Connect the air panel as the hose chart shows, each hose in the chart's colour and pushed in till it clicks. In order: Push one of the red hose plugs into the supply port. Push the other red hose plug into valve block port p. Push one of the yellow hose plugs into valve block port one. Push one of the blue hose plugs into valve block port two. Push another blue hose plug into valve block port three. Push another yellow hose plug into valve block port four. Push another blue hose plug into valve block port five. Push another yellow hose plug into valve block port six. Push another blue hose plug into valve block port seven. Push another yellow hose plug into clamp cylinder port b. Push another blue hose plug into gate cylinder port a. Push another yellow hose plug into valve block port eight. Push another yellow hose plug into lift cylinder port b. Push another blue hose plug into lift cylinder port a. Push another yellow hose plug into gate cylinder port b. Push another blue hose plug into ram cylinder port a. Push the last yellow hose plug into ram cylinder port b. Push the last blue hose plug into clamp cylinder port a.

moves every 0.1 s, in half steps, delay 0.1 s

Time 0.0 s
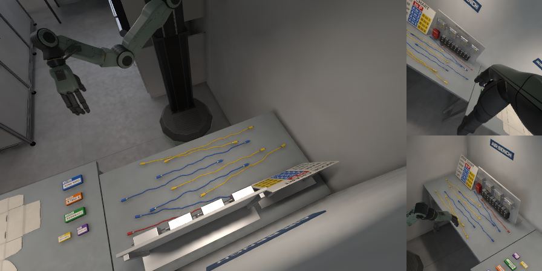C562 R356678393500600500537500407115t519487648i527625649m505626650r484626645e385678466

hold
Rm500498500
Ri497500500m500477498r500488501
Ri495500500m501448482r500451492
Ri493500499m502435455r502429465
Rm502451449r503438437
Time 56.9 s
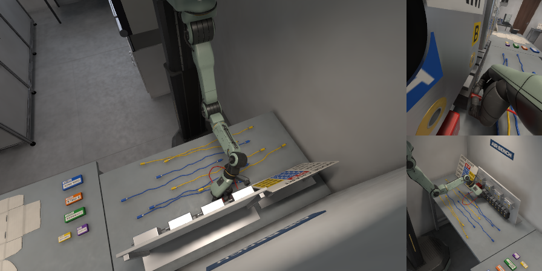C562 R523768296521590461409504459000t520545628i524569632m508554576r486552567e507725414

R499492506
R497492509
R497492509
hold
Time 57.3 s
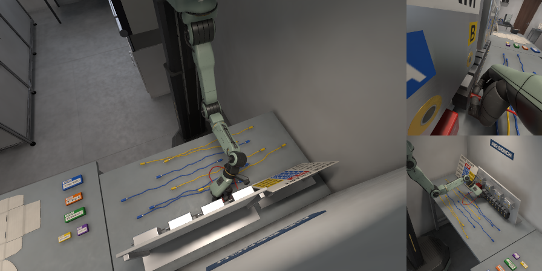C562 R523768296522590461409504459000t522545628i524569632m508554576r486552567e507725415

hold
R506492499
R511492492
R511490492
hold
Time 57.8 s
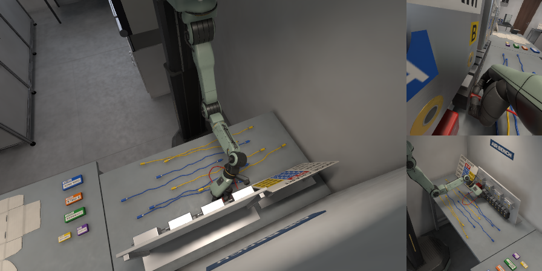C562 R523768296521590461409504459000t521545628i524569632m508554576r486552567e507725414

R506492497
R500492502
hold
R500492502
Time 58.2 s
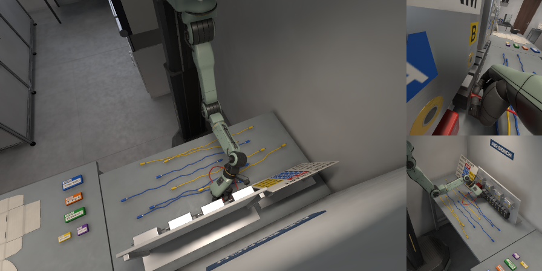C562 R523768296521590461409504459000t521545628i524569632m508554576r486552567e507725415

hold
hold
Rt502511494i503488493
Rt499500500i500499500
Rt500499500i500501500
